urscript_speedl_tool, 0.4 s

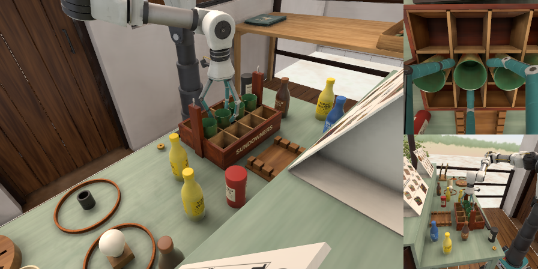R 32 457 713, 0 100 0, 98 0 19, 66, tips 0 -40 199, 34 20 199, -34 19 199. Base. Camera 566, -6 60 80, 100 9 0

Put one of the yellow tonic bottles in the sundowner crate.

speedl(in_tool([-0.026, -0.004, -0.128, 0.00, 0.00, 0.00]), a=5)
rq_move(163)
set_thumb([0.000, 0.006, -0.001])
set_index([-0.008, -0.005, -0.001])
set_middle([0.009, -0.004, -0.001])
set_base([0.000, 0.000, 0.000])
